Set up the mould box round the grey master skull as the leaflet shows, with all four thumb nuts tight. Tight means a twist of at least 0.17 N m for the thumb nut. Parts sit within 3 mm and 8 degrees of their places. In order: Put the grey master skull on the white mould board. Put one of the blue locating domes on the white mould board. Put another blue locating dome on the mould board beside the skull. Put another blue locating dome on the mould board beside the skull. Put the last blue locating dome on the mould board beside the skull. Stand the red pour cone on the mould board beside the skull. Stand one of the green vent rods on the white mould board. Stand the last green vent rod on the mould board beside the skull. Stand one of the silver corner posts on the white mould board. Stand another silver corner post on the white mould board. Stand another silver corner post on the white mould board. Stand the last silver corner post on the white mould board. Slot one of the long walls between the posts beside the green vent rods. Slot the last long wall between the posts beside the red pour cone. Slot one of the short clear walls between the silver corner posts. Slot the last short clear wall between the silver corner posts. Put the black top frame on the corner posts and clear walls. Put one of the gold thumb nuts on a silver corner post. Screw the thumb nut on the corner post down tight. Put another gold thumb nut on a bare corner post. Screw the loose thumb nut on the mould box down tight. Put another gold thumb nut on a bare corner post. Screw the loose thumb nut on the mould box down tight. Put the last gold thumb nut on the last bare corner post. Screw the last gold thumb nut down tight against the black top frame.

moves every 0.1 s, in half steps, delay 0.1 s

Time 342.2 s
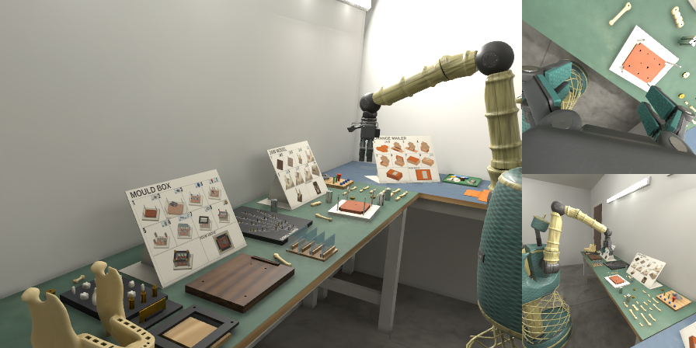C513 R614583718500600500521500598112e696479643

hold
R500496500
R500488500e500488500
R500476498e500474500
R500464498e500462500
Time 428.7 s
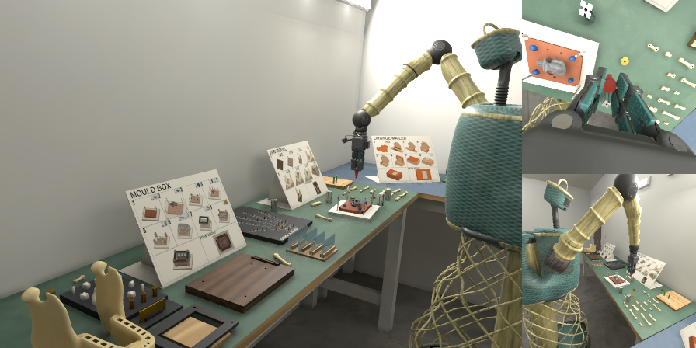C513 R624607793500600501546499589020e709466805

R505500390e468476444
R503500392500498500500e468480444
R503504400e468484446
R503510410498498500500e466490448
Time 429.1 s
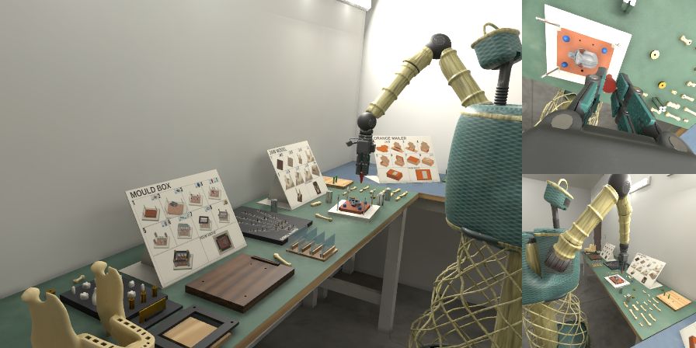C513 R625607769500600501545499589020e702461792

R504520420e462496452
R504536440e456506462
R502552470
R500558492
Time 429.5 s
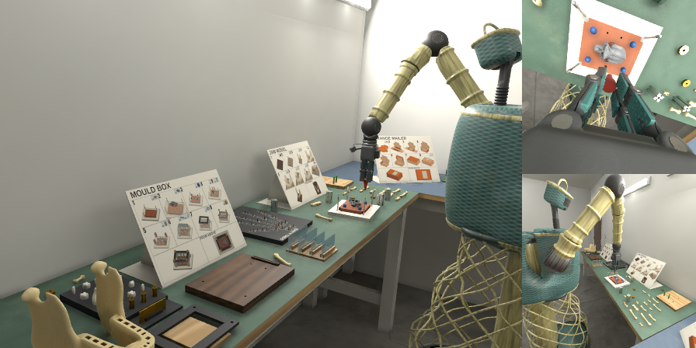C513 R625613751500600501544499590020e690461779

R500554500
R500544500
R500536498
R500530498
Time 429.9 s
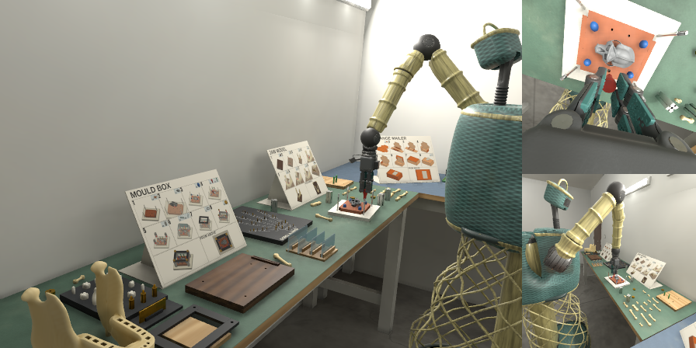C513 R625624751500600500544500590020e682465777

R500524500
R500514500
hold
hold
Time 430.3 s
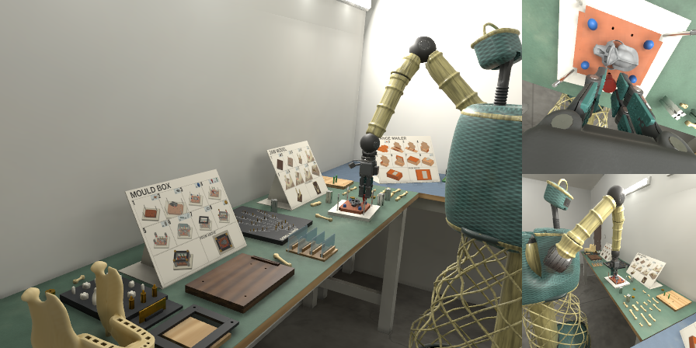C513 R625629751500600500544500590020e679467775

hold
hold
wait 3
R500502500
R500504500
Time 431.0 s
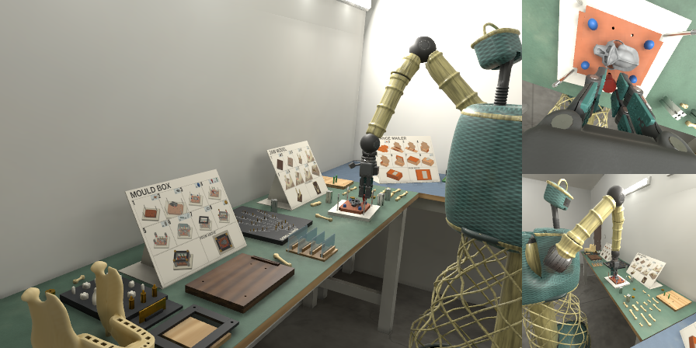C513 R625629751500600500544500590020e679467775

R498506500
R500506500
R500508500
R500508500e494506504
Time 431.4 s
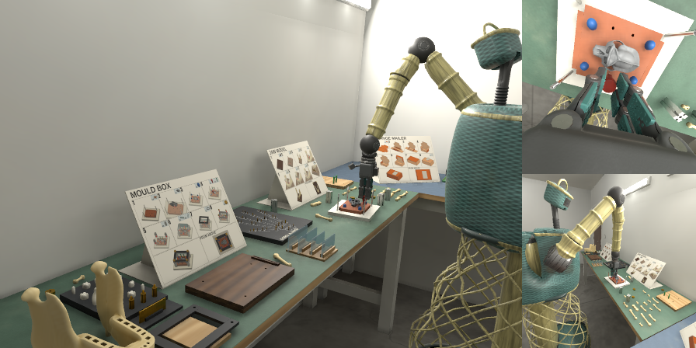C513 R625630751500600500544500590020e678467775

R500508500
R500508500
R500510500
R500508500
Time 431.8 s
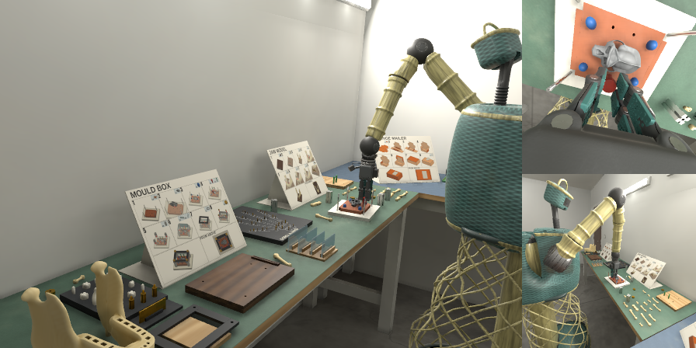C513 R625632751500600500544500590020e676469775

R500506500
hold
hold
R500500500
hold
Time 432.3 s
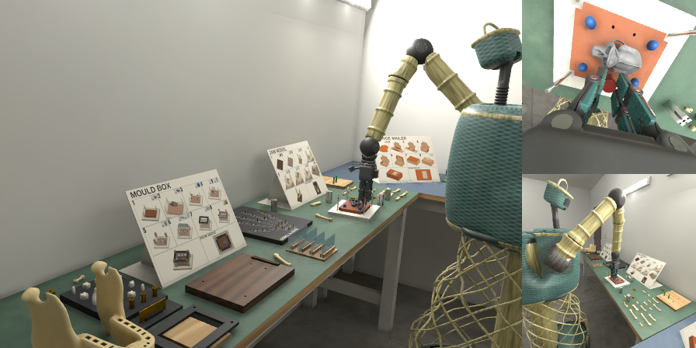C513 R625632751500600500544500590020e676469775

hold
hold
R500500500500500500514
R500500500500500500510
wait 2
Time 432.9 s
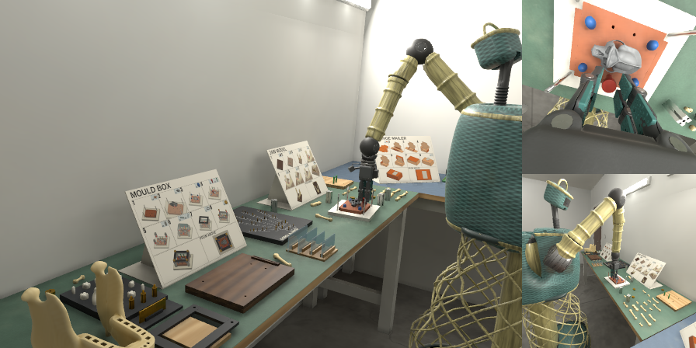C513 R625632751500600500544500590030e676469775

R500492500
R500476500
R500456504
R498438518
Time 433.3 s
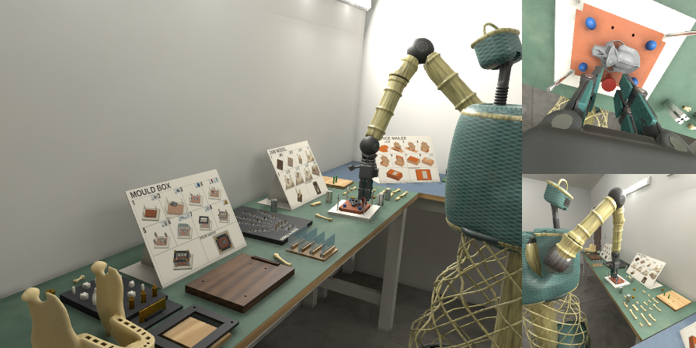C513 R625630751500600500544500590030e678468775

R496438542
R490460576e554500570
R487482600500502500500e544516580
R487496610
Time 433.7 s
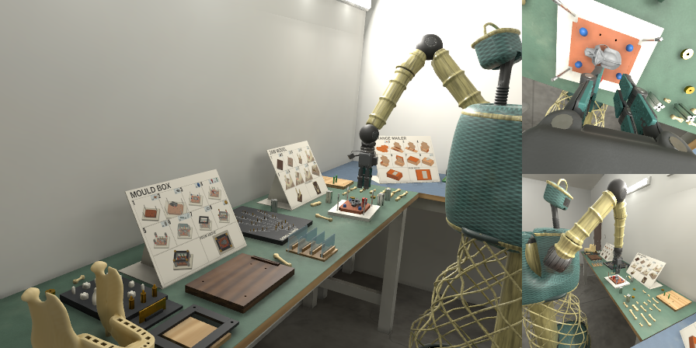C513 R624618760500600500544500590030e690464785

R487498608
R489498608
R487498610502502500500e532530562
R487500610
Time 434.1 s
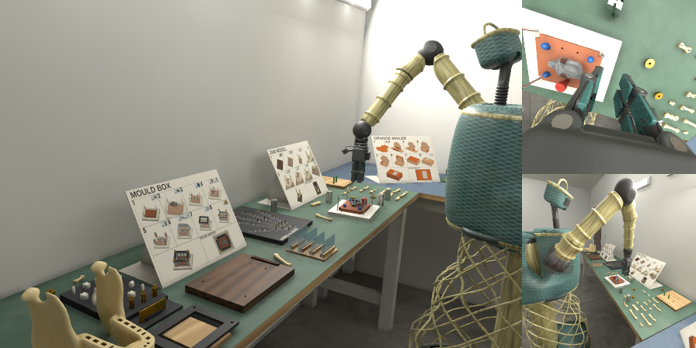C513 R621617788500600500545500589030e700471805

R489502610500502500500
R487500608
R487500606502502500500e522532546
R487500608e520534544
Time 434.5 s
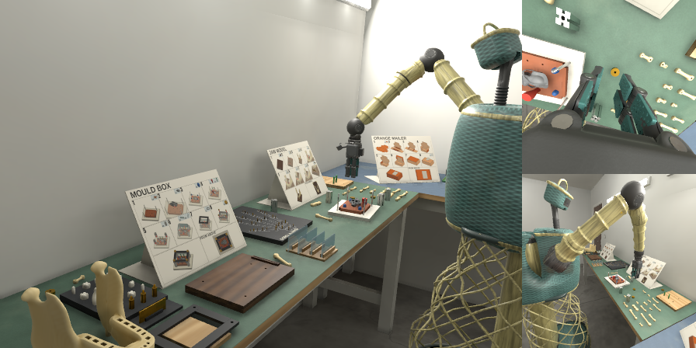C513 R619618811500600499546501589030e706479817

R487500610502502500500e518536542
R489500610502504500500e516536540
R487498608
R487500606
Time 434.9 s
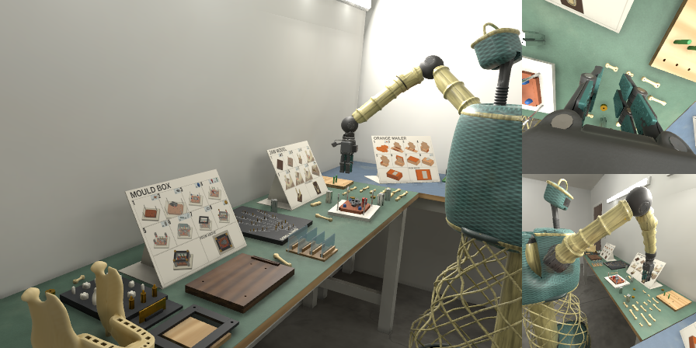C513 R617618833500600500548500588030e710485824

R487500604500502502500
R489500598
R489502592e500540526
R489504584e496540522
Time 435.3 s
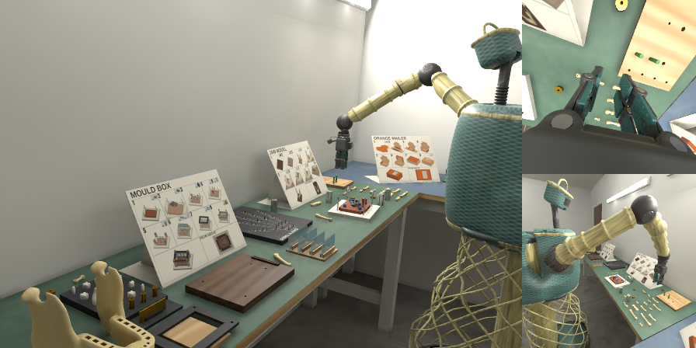C513 R614618858500600499549501587030e711496833

R490508576502502500500e492538518
R492512566e490536516
R492516558e488534514
R494522548e488534512
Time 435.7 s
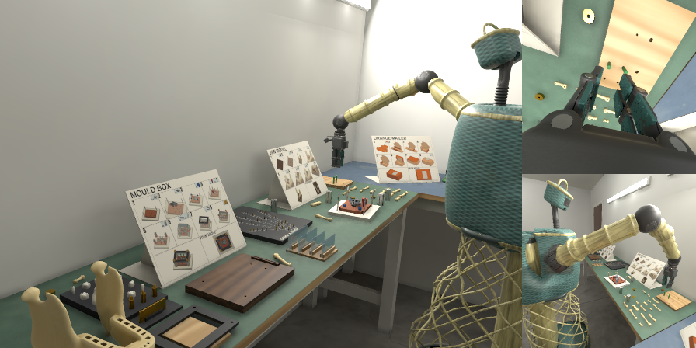C513 R612620873500600499549501587030e710503836

R494526536e488530510
R496528522e488526508
R498524512e494516504
R500522504e494512502
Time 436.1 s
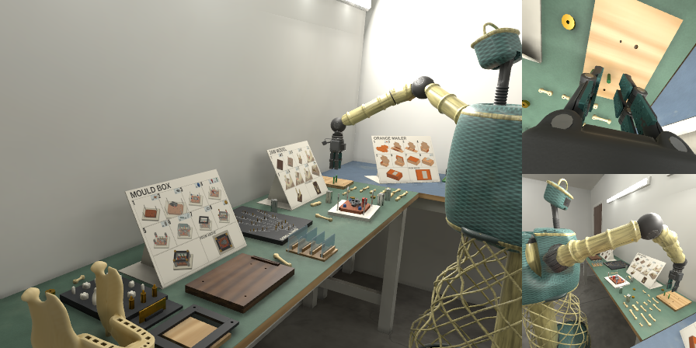C513 R611625882500600499549501587030e707510838

R500514500e496508502
hold
hold
hold
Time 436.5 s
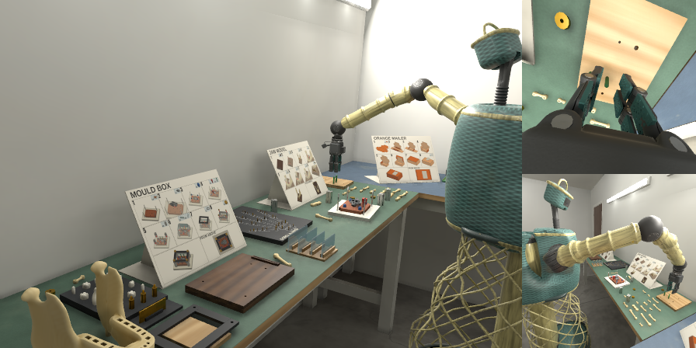C513 R611629883500600500549500587030e706512839

hold
hold
R500514500500500500488
R500528500
R498534498
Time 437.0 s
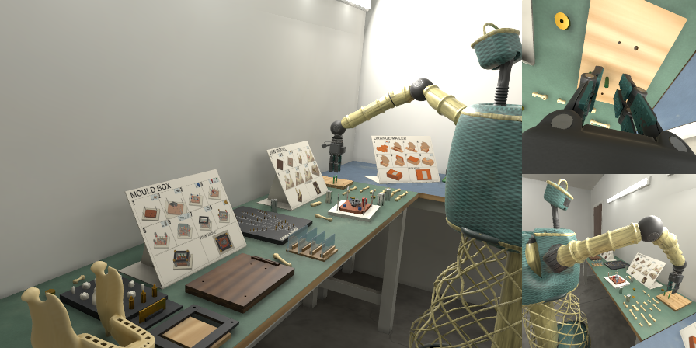C513 R611631883500600500549500587018e705514839

R498532498
R500528498
R500522498
R500516500
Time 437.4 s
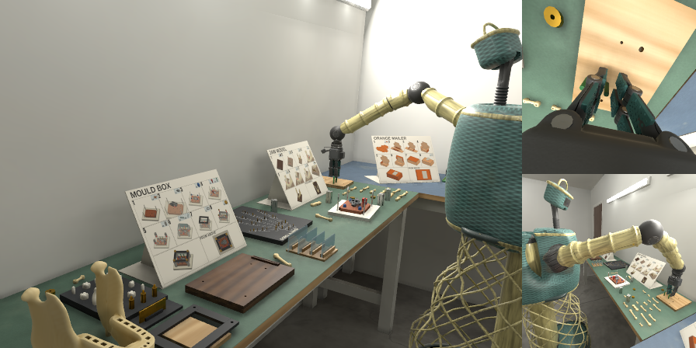C513 R611637883500600500549500587018e704516840

R500512500
R500506498
hold
hold
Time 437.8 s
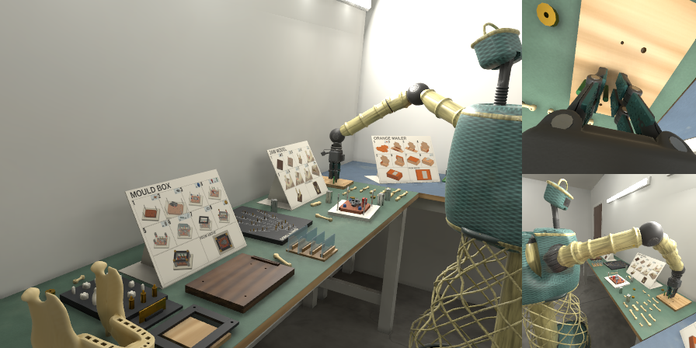C513 R611640883500600500549500587018e703518840

hold
R500500500500500500482
hold
hold
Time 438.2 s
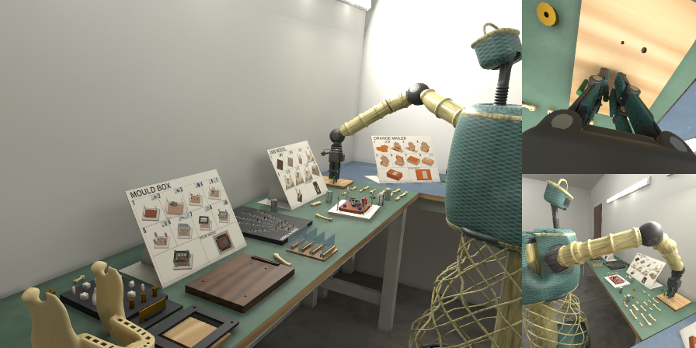C513 R611640883500600500549500587008e703518840

hold
R500490498
R500476498
R500460498e514480498
R500444498e518474498
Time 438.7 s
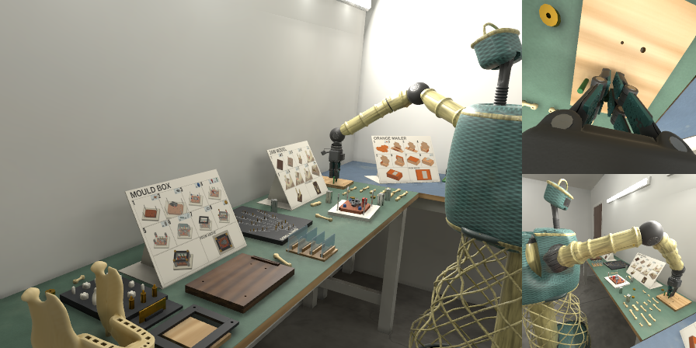C513 R611638883500600500549500587007e703517839

R500428496e518464492
R500416492e520454488
R498416470e518448482
R494428436e514442476
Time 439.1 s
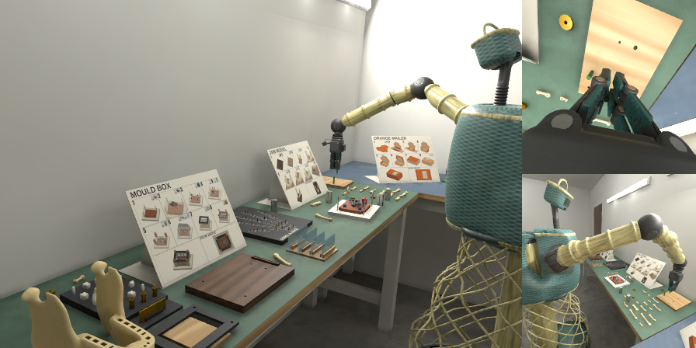C513 R611621881499600500550500587007e709506837

R493448410e508440470
R491468398500498498500e502446470
R491486392e496456470
R491496392e490460468
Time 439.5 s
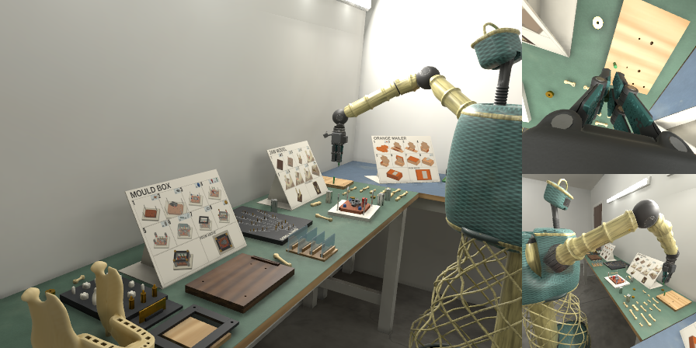C513 R610611865500600500549500587007e710496832

R491498392498498500500e488464468
R489498390e484466466
R491500388500498500500e480468464
R491500390
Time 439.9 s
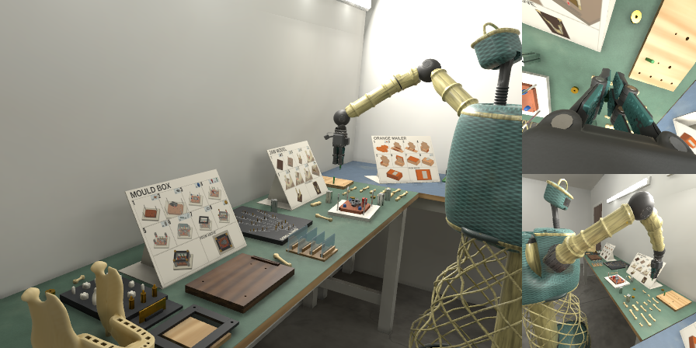C513 R608611841500600500548500588007e707487824

R493500392498498500500
R493500392
R491500390498498498500e472476458
R491500390e470478458
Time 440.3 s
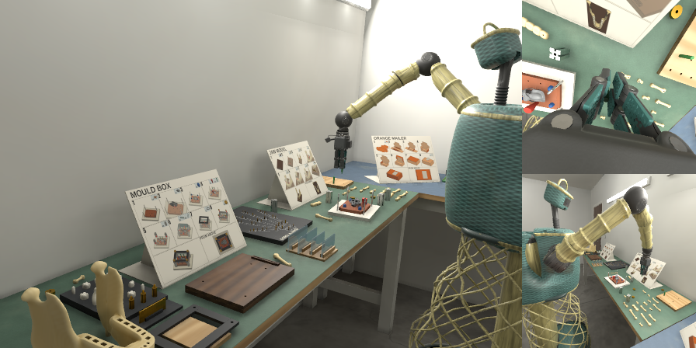C513 R606611814500600500547500588007e699479812

R491500390500498500500e470476454
R493498390
R493498392498498500500
R491500392498498500500
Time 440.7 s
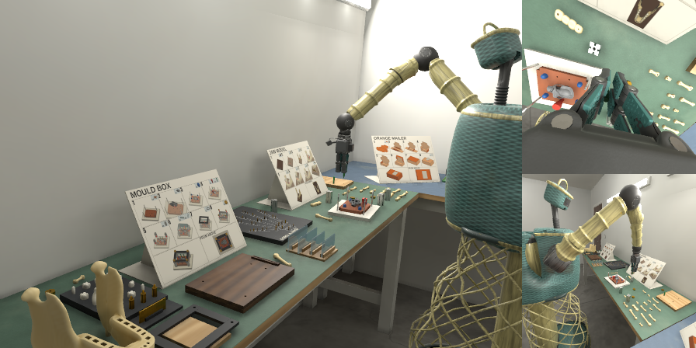C513 R604611790500600501546499589007e692473801

R491502396e466486448
R493504402500498500500e468490452
R493510410
R494520422498498500500
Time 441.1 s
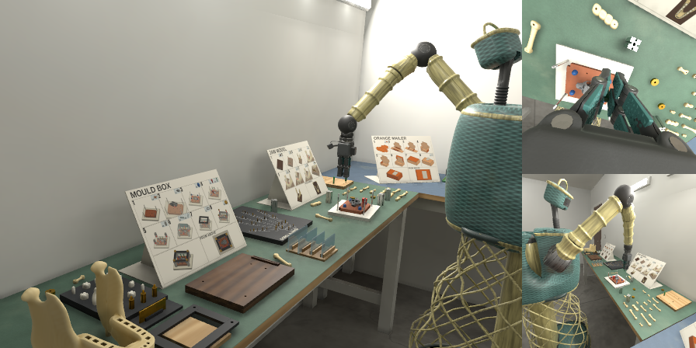C513 R602611770500600501545499589007e686471791

R496534444
R498552470
R500558490
R500552500
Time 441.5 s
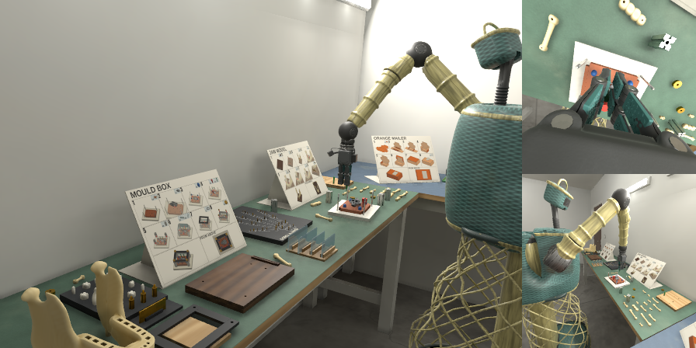C513 R601619758500600500544500590007e677473783

R500544500e476524500
R502536500e480520500
R502528500e484514496
R500522500e486512496
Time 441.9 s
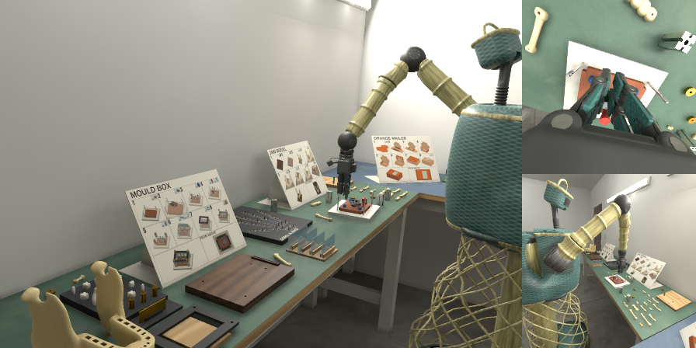C513 R601630758500600500544500590007e671478783

R500514500e492508496
Re496502498
R500500498
hold
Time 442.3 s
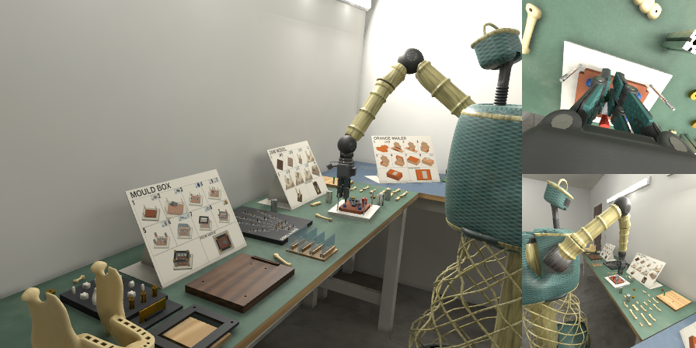C513 R601632758500600500544500590007e670479782

hold
hold
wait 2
R500500500
R502504500
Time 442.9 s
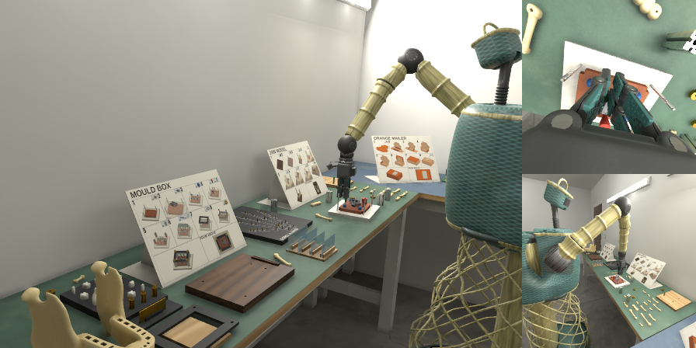C513 R601632758500600500544500590007e670479782

R502506500
R500508500
R500508500
R500510500
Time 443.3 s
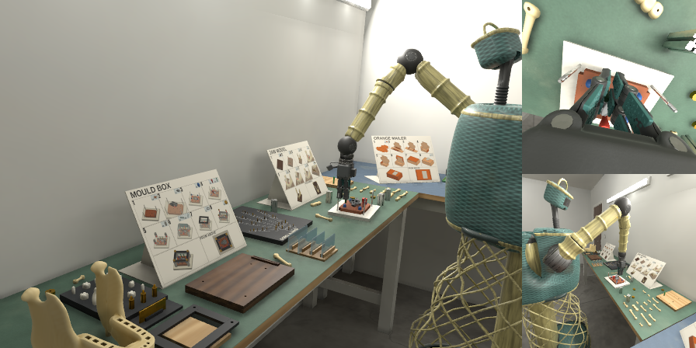C513 R601634758500600500544500590007e669480782

R500510500
R500510500
R500508500
R500508500
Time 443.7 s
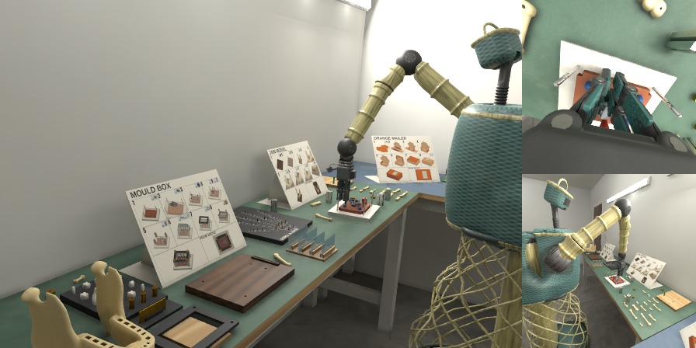C513 R601636758500600500544500590007e668481782

R500506500
hold
hold
R500500500
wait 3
R500500500500500500515
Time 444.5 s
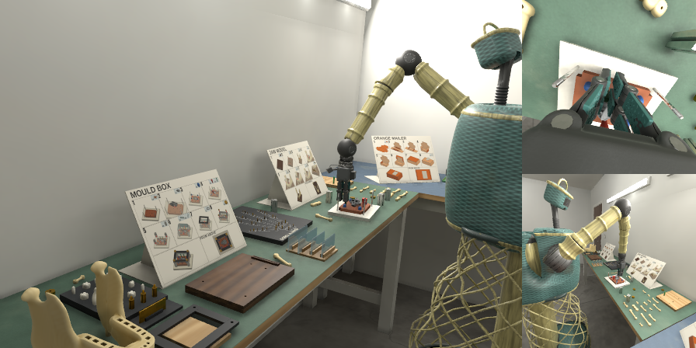C513 R601636758500600500544500590007e667482782

R500500500500500500510
hold
hold
R500492500
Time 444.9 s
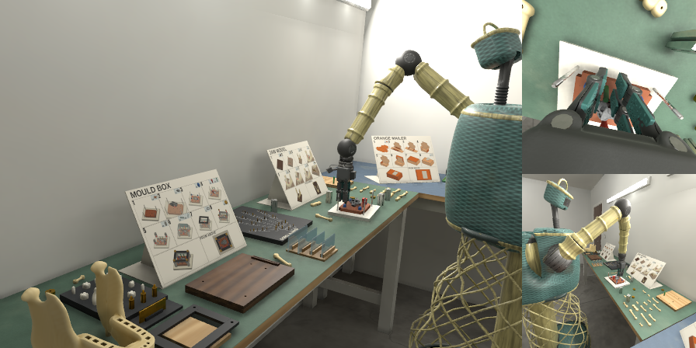C513 R601636758500600500544500590018e667482782

R500476500
R502454500
R502432502
R500424518e550466522
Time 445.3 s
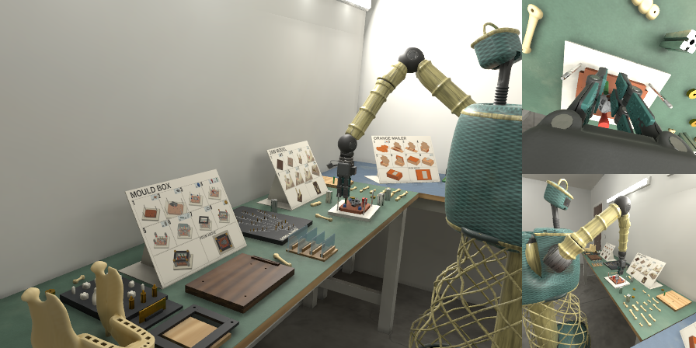C513 R602629758500600500544500590018e670478782

R502440558e552482548
R503464594e550498564
R503486608500502500500e542512566
R503496610e536518564
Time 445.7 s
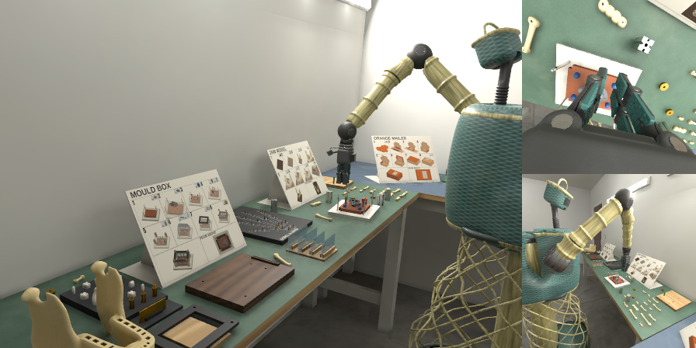C513 R602618775500600500544500590018e684475794

R505498610e534520562
R505500608500502500500e532522558
R503500610e530524554
R503500610502502500500e530526550
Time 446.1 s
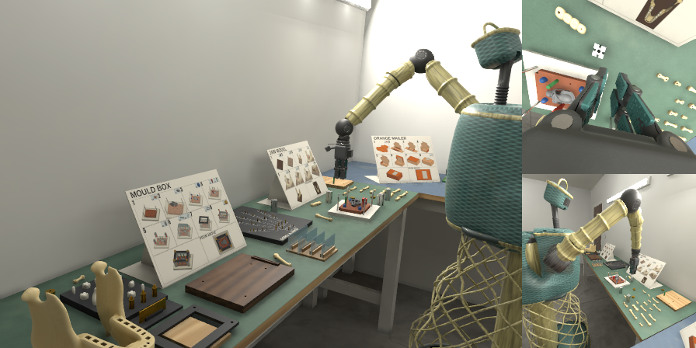C513 R603618800500600499545501589018e692480808

R505500608502502500500e528526546
R505500608502504500500e528528546
R503498608
R503500608
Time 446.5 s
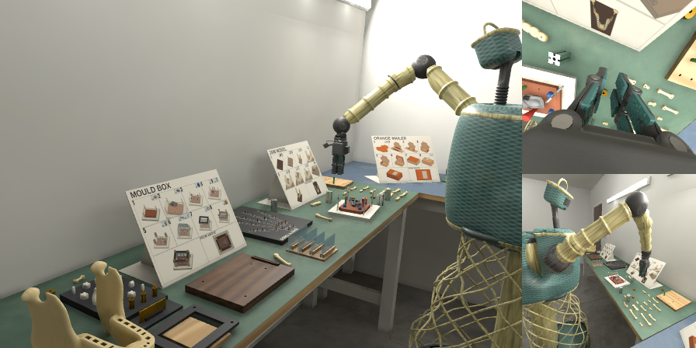C513 R604618824500600500547500588018e698486819

R503500608500502500500
R505500606e520536540
R503500600502502500500e518534536
R503502592
